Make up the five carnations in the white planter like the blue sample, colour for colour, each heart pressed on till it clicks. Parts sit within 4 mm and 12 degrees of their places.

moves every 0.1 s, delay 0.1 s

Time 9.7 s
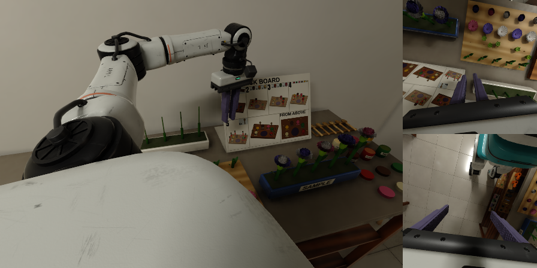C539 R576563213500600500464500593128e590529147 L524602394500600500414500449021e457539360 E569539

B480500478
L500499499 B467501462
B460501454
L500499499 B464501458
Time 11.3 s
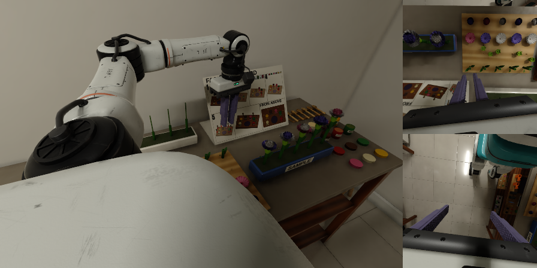C539 R576563214500600500464500593128e590529148 L523610394500600500415500448021e457541360 E569539

L499545501
L498538501
L499527501
L500517501
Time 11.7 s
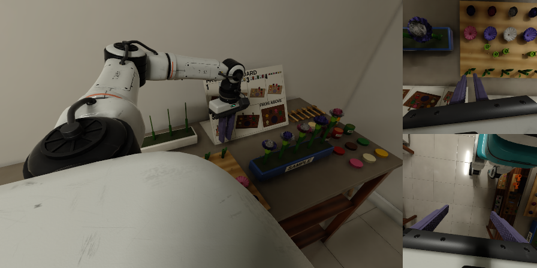C539 R576563214500600500464500593128e590529148 L523627395500600500415500447021e458542360 E569539

L500508500
L500502500
hold
hold
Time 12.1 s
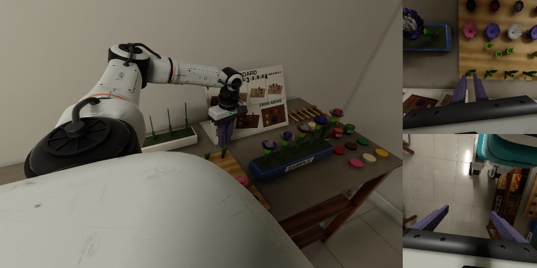C539 R576563214500600500464500593128e590529148 L522632395500600500415500447021e459543360 E569539

L500506499
L500513498
L500514498
L500511499
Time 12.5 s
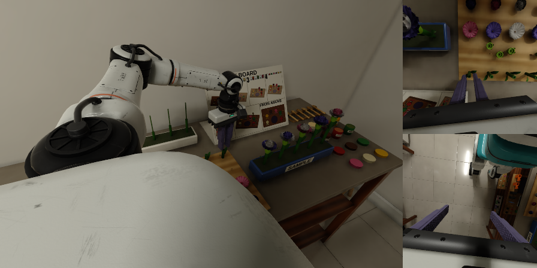C539 R576563214500600500464500593128e590529148 L523636394500600500415500447021e460543361 E569539

L500509499
L501507500
L500504500
hold
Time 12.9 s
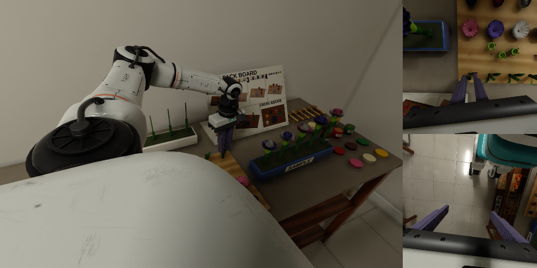C539 R576563214500600500464500593128e590529148 L523640394500600500415500447021e461544361 E569539

L500500500
L500500500500500500480
hold
hold
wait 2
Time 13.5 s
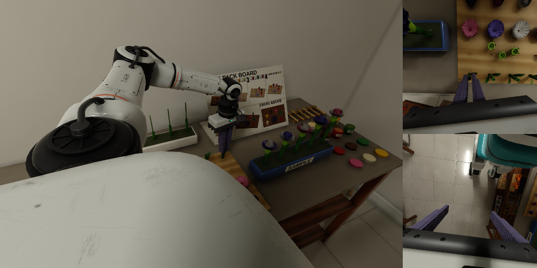C539 R576563214500600500464500593128e590529148 L523640394500600500415500447001e461544361 E569539

hold
hold
hold
L500500500500500500520
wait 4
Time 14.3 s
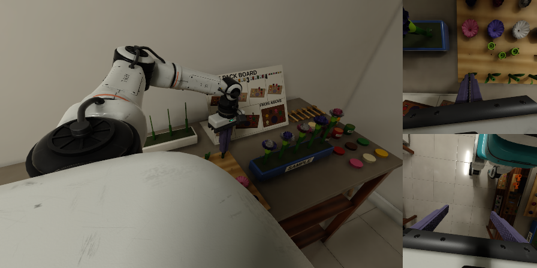C539 R576563214500600500464500593128e590529148 L523640394500600500415500447020e461544361 E569539

hold
L501496500
L501488500
L500483500
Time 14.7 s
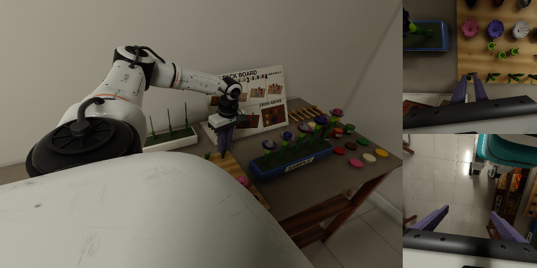C539 R576563213500600500464500593128e590529148 L523638394500600500415500447020e461544361 E569539

L500483500
L500488500
L500495500
hold
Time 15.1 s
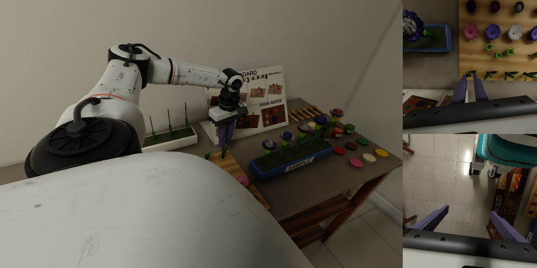C539 R576563214500600500464500593128e590529148 L523632394500600500415500447020e459543360 E569539

hold
L500507501
L499514501
L499514500
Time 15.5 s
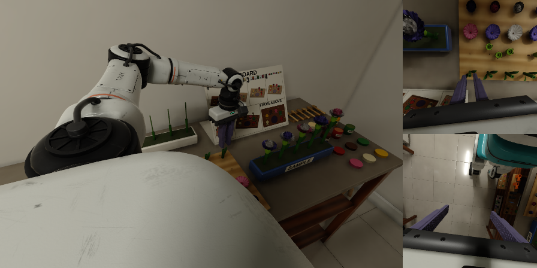C539 R576563214500600500464500593128e590529148 L523634394500600500415500447020e460544361 E569539

L499511500
L500509500
L500508500
hold
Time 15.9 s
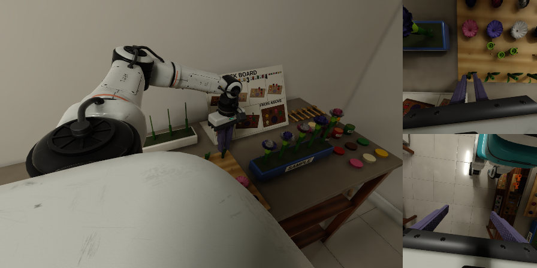C539 R576563214500600500464500593128e590529148 L523638394500600500415500447020e461544361 E569539

L500501500
L500500500500500500480
hold
hold
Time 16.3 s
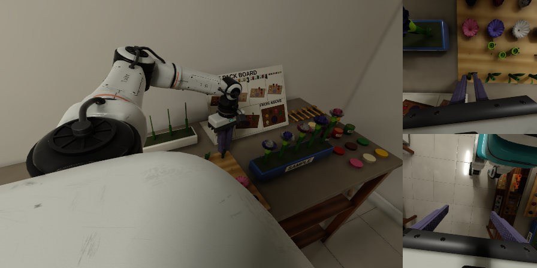C539 R576563214500600500464500593128e590529148 L523640394500600500415500447018e461544361 E569539

hold
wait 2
L500500500500500500520
hold
hold
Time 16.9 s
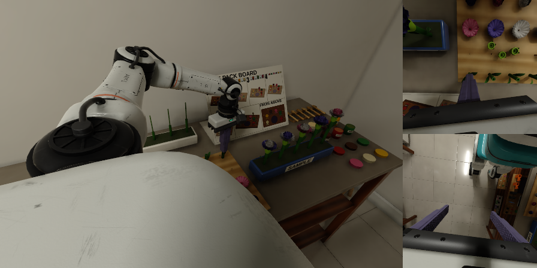C539 R576563214500600500464500593128e590529148 L522640394500600500415500447000e461544361 E569539

hold
hold
hold
L500496500
L501489500
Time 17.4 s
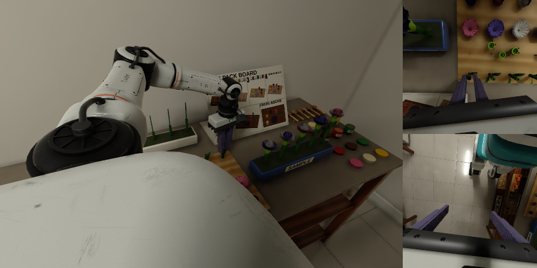C539 R576563214500600500464500593128e590529148 L522639394500600500415500447020e461544361 E569539

L501484500
L500483500
L499487500
L500494500
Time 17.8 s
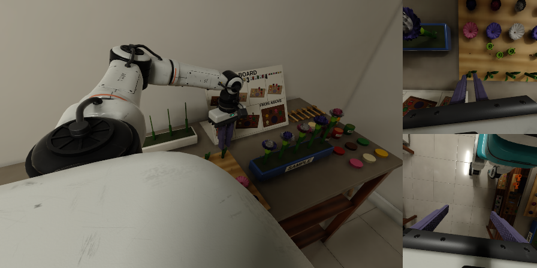C539 R576563214500600500464500593128e590529148 L523634394500600500415500447020e459543360 E569539

hold
hold
L500508500
L500514500
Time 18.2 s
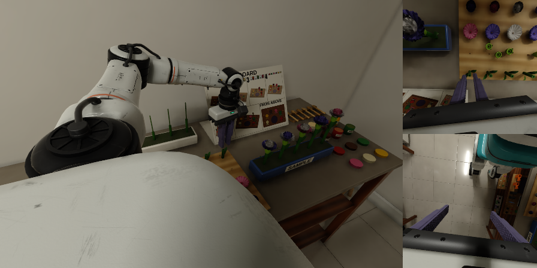C539 R576563214500600500464500593128e590529148 L523632394500600500415500447020e459543360 E569539

L500514501
L500512500
L500510500e503498502
L499507500
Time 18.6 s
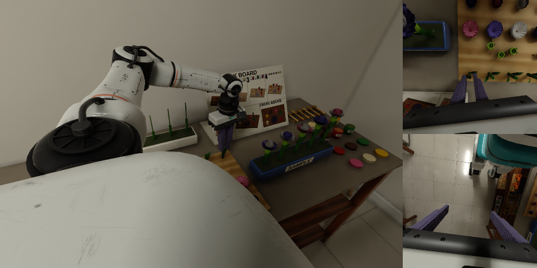C539 R576563214500600500464500593128e590529148 L523638394500600500415500448020e461544361 E569539

L500503500
hold
hold
L501500500500500500480
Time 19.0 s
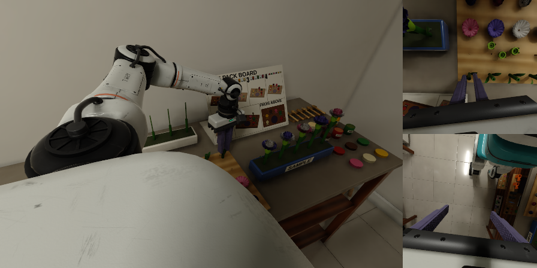C539 R576563213500600500464500593128e590529148 L522640394500600500415500447020e462544361 E569539

hold
L500500500
hold
hold
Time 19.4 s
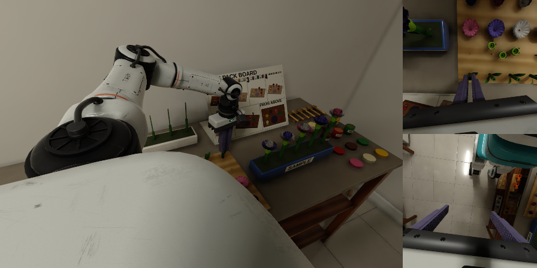C539 R576563214500600500464500593128e590529148 L523640394500600500415500447010e462544361 E569539

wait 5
L500501500500500500520
hold
hold
hold
